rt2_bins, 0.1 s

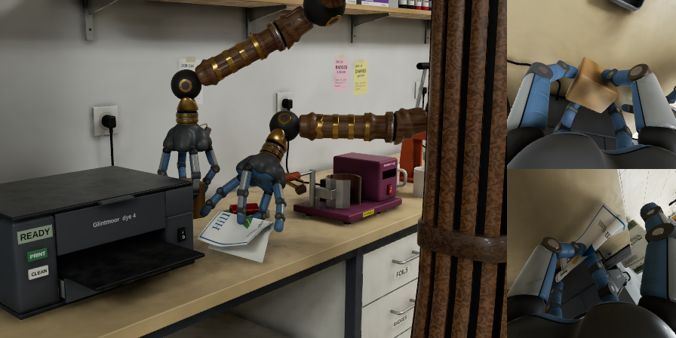R 419 217 95, -6 67 -74, -7 73 67, 0, tips 0 -27 177, 116 0 177, 0 -8 174, -115 0 177. L 655 177 128, 0 0 -100, -45 -89 0, 56, tips 0 39 178, 47 0 178, 0 -37 179, -49 0 178. Camera -614 1271 494, 67 -72 -18, -73 -68 -1

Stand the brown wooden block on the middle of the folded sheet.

0 128 128 128 129 129 128 255 128 128 128 128 128 128 128 128 128 128 128 128 128 128 128 128 128 128 201 128 128 128 128 128 128 128 128 128 128 128 128
